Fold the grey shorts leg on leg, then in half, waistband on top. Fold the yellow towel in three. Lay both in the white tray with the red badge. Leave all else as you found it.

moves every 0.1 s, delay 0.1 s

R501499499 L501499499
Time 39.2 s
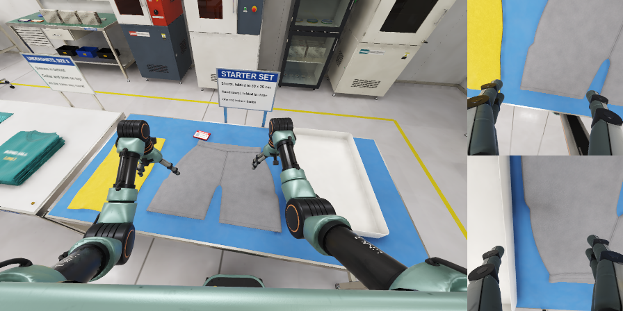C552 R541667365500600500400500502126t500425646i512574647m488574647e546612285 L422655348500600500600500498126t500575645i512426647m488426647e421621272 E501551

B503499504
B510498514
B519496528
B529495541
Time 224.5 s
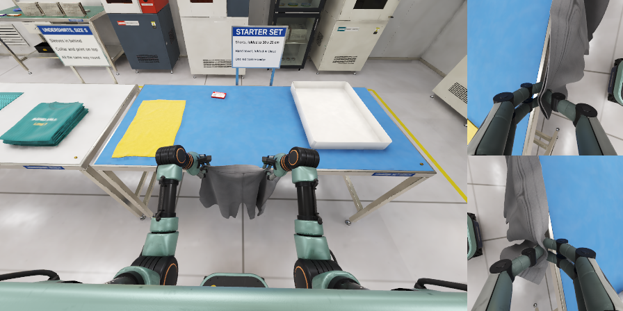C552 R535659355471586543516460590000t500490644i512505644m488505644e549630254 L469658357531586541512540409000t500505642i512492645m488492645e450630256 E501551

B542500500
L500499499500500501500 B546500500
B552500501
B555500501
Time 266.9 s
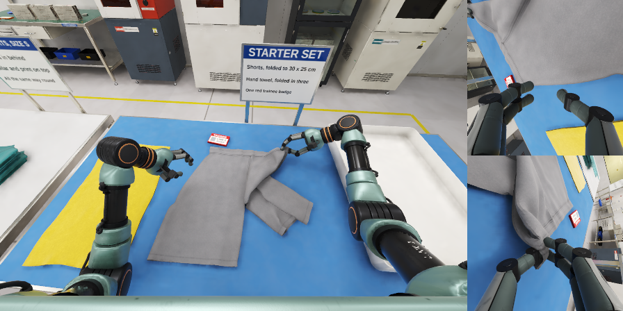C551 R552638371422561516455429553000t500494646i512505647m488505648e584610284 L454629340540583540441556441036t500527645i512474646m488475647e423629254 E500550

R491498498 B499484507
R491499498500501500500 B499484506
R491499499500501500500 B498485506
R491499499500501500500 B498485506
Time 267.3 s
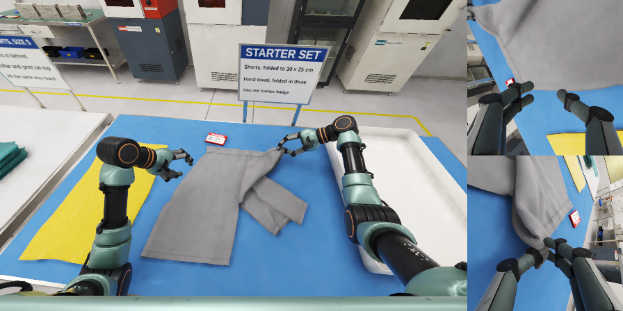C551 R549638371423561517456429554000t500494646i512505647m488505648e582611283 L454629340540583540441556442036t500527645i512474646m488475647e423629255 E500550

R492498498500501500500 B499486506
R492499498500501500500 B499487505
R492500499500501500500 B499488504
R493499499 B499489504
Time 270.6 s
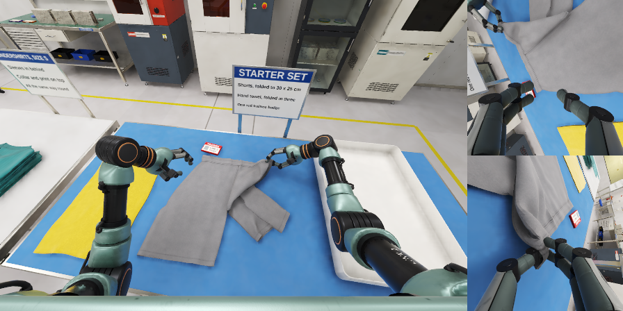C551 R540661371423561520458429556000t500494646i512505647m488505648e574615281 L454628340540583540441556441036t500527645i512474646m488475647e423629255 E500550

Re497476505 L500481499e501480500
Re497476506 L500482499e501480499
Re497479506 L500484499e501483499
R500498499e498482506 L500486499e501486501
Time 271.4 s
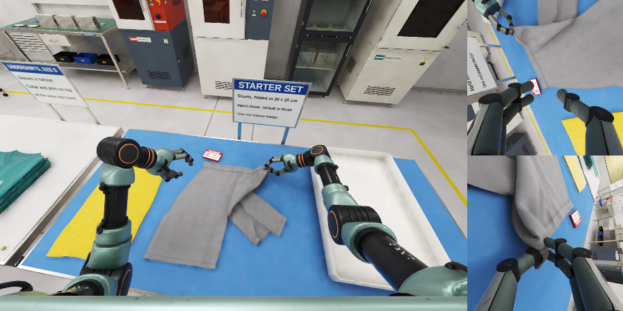C551 R540673371423561520458429556000t500494646i512505647m488505648e573614284 L454629340540583540441556441036t500527645i512474646m488475647e423629255 E500550

hold
hold
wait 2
R499498498
B500499500
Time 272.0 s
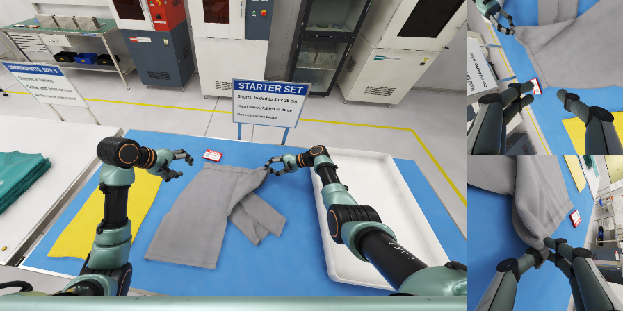C551 R540673371423561520458429556000t500494646i512505647m488505648e573613284 L454629340540583540441556442036t500527645i512474646m488475647e423629255 E500550

R499498499 B500498501
R499498499 B499497501
R498499499 B499497501
R498499499 B499496501
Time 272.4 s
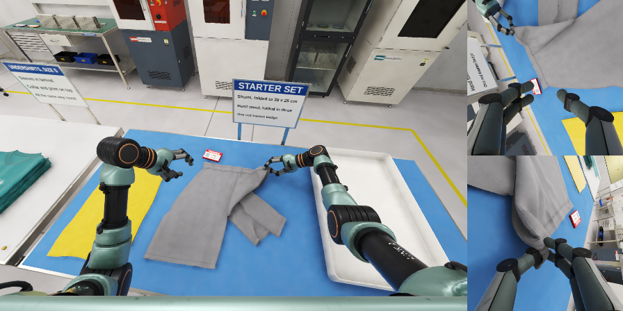C551 R540673371423561520458429556000t500494646i512505647m488505648e573613284 L454629340540583540441556441036t500527645i512474646m488475647e423629255 E500550

R497498499500501500500 B500496502
R497498499 B499495502
R497499499 L500499499 B499494502
R497499499 B499494502
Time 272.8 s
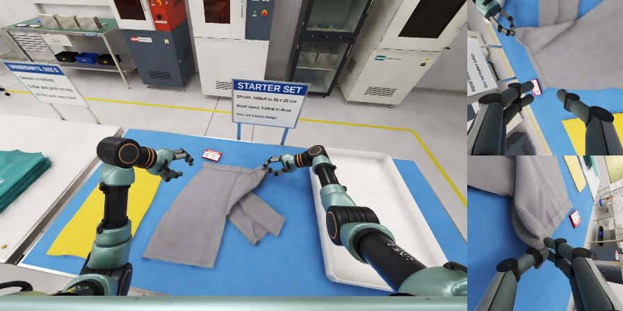C551 R539673371424561520458429556000t500494646i512505647m488505648e572614283 L454629340540583540441556441036t500527645i512474646m488475647e424629254 E500550

R497498499 B499494503
R495499499500501500500 B499493503
R495498499 B499492503
R495499499 B499491503
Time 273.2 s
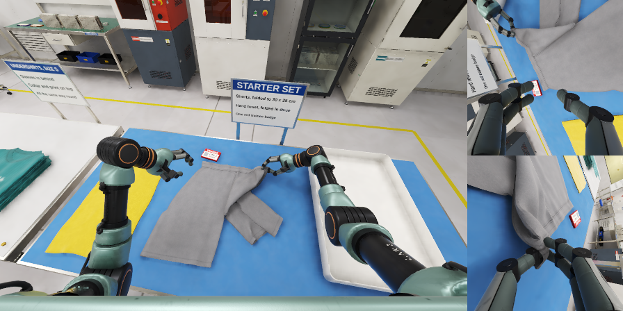C551 R537673371424561521458429557000t500494646i512505647m488505648e571615283 L454629340540583540441556442036t500527645i512474646m488475647e423629255 E500550

R495499500 B498491504
R495498499500501500500 B498491504
R494498499 B498490504
R493499499500501500500 B499489504
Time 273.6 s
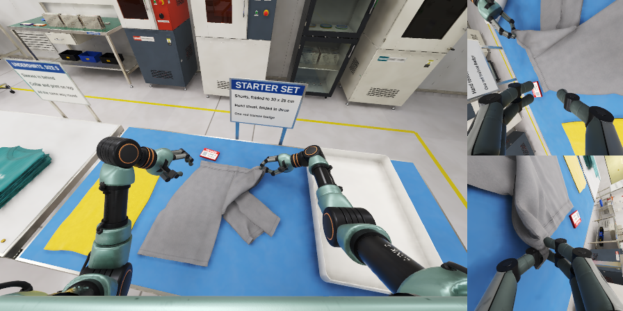C551 R534673371424561521459429557000t500494646i512505647m488505648e570615282 L454629340540583540441556441036t500527645i512474646m488475647e423629254 E500550

R493499500 B498489504
R494499500501501500500 B498488504
R493498500 B498488505
R492498499500501500500 B498487505
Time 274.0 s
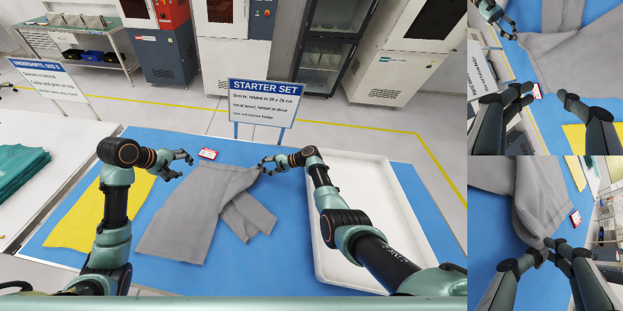C551 R532673372424561523459429557000t500494646i512505647m488505648e568616282 L454629340540583540441556441036t500527645i512474646m488475647e424629254 E500550

R492499500 B498487505
R492499500500501500500 B498487505
R493499500500502500500 B498486505
R492499500 B497485506
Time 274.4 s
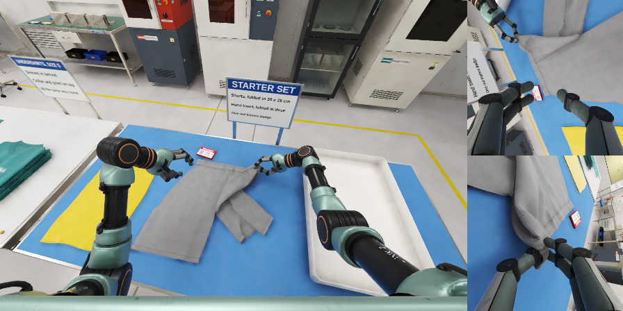C551 R528673372425561524460429558000t500494646i512505647m488505648e566617281 L454629340540583540441556441036t500527645i512474646m488475647e424629254 E500550

R491498500 B497485506
R491498500500501500500 B498486506
R492499500 B498485506
R491499501500501500500 B497485506
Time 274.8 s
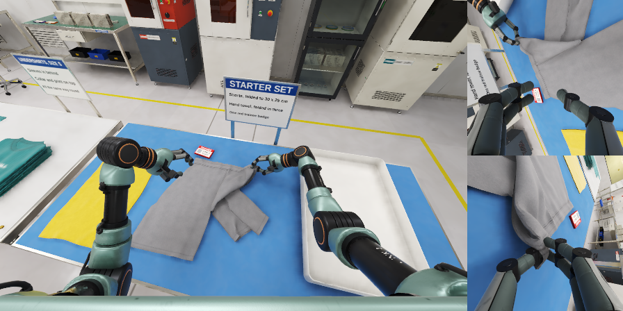C551 R525673373425561525461429559000t500494646i512505647m488505648e564617281 L454629340540583540441556442036t500527645i512474646m488475647e423629255 E500550

R490498501501502501500 B497484506
R491498500 B498484506
R491499500500501500500 B498483506
R491499501 B497483506
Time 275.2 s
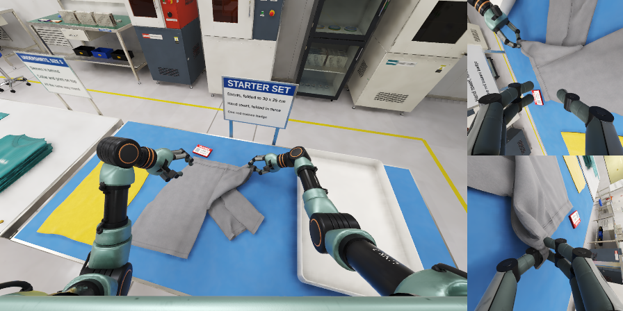C551 R521673374425561527463429559000t500494646i512505647m488505648e562618281 L454629340540583540441556442036t500527645i512474646m488475647e423629255 E500550

R490499501500501500500 B497483507
R490498501500502500500 B497484507
R490498500 B497484507
R491499500500501500500 B497483506
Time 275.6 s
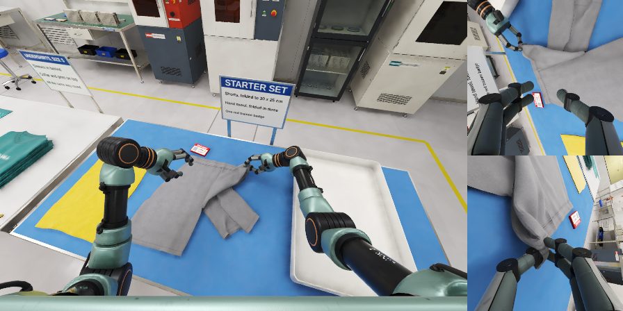C551 R516673375426561528464429560000t500494646i512505647m488505648e559618281 L454629340540583540441556441036t500527645i512474646m488475647e423629255 E500550

R490499501500502500500 B497482506
R490499502 B497482507
R491499501500501500500 B498483507
R490499501501501500500 B498483507
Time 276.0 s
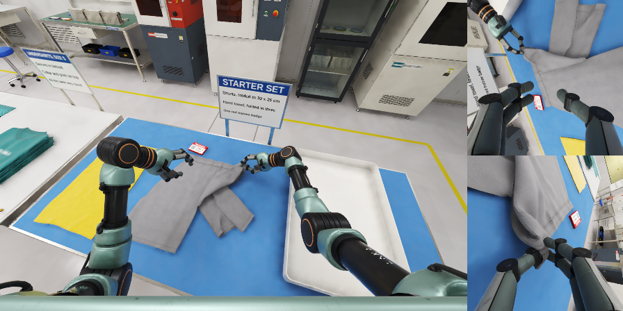C551 R512673376427561529465429561000t500494646i512505647m488505648e556617281 L454629340540583540441556442036t500527645i512474646m488475647e424629255 E500550

R490499501501501500500 B497483507
R490499501500501500500 B497483507
R490497501500502500500 B497482507
R491498501 B497482506
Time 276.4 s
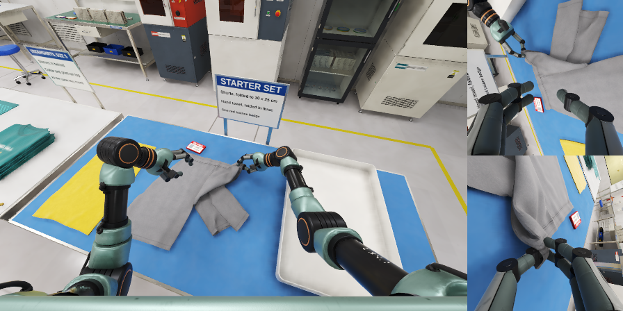C551 R508673376427561530466429561000t500494646i512505647m488505648e554617281 L454629340540583540441556441036t500527645i512474646m488475647e423629255 E500550

R490499501500501500500 B497482506
R491499502500501500500 B497483507
R491499502500502500500 B497483507
R490499501 B497483507
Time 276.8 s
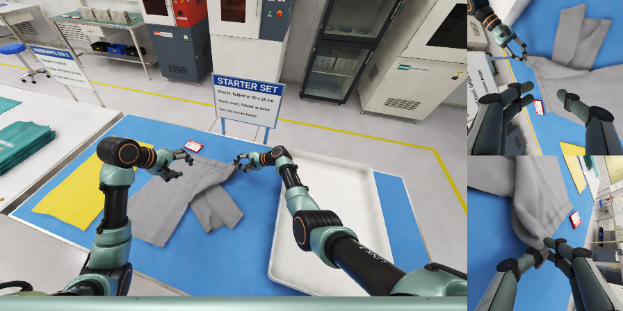C551 R503673378428561532467429562000t500494646i512505647m488505648e551616282 L454629340540583540441556441036t500527645i512474646m488475647e424629254 E500550

R491498501500501500500 B498484506
R491498502500501500500 B498484506
R491499502500502500500 B497484506
R491499501 B497484507
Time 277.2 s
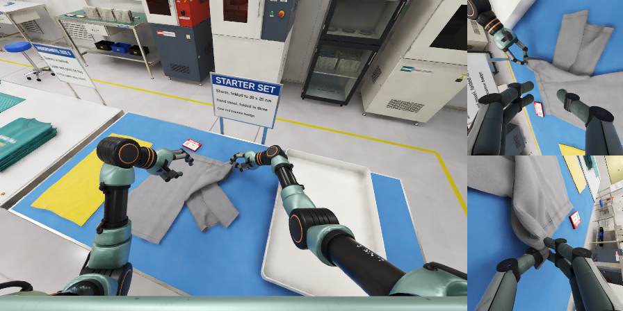C551 R499673379428561533469429563000t500494646i512505647m488505648e548615283 L454629340540583540441556442036t500527645i512474646m488475647e424629254 E500550

R492498501 B497484506
R491498501500501500500 B498484506
R492499501500502500500 B498485506
R492499502 B498485506
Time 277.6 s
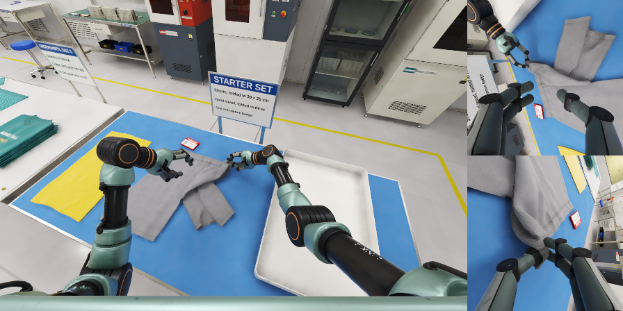C551 R495673380429562534469429564000t500494646i512505647m488505648e546614284 L454629340540583540441556442036t500527645i512474646m488475647e423629255 E500550

R492499502 B497486505
R492498501500501500500 B497486505
R493498501 B498486506
R493499500500501500500 B498486506
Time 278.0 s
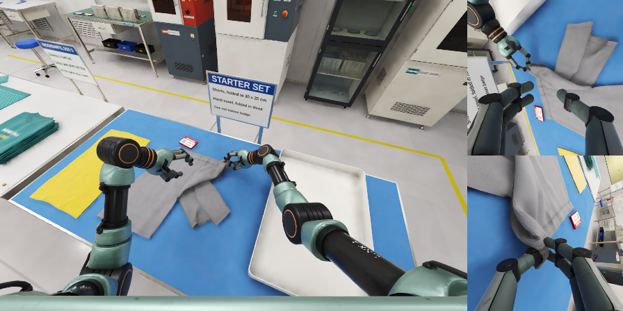C551 R491673382430561536471429564000t500494646i512505647m488505648e544612286 L454629340540583540441556442036t500527645i512474646m488475647e424629254 E500550

R494499501 B498488505
R493499501501501500500 B498488504
R493498501501501500500 B498488504
R494498501500501500500 B498488505
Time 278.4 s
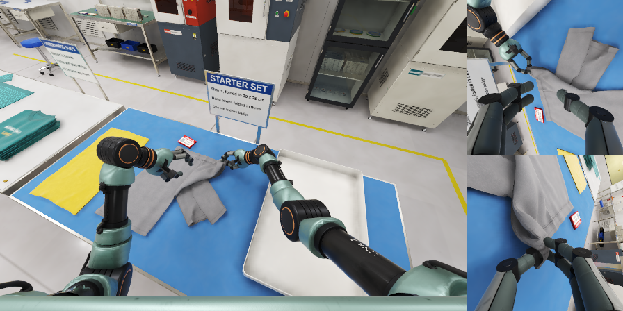C551 R488673382430561537471429564000t500494646i512505647m488505648e543611286 L454629340540583540441556441036t500527645i512474646m488475647e424629254 E500550

R496498501500501500500 B498489505
R495499500500501500500 B498489504
R495498500 B498490503
R495498501500501500500 B499491504
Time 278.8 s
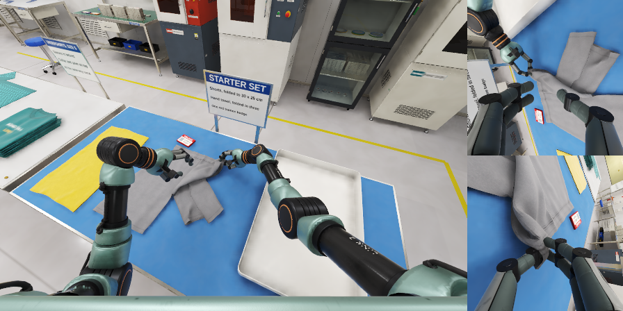C551 R486673383431561538472429565000t500494646i512505647m488505648e541609288 L454629340540583540441556442036t500527645i512474646m488475647e424629255 E500550

R495498501 B499491504
R495499500 B499492503
R496498500500501500500 B499493503
R497498500 B499493503
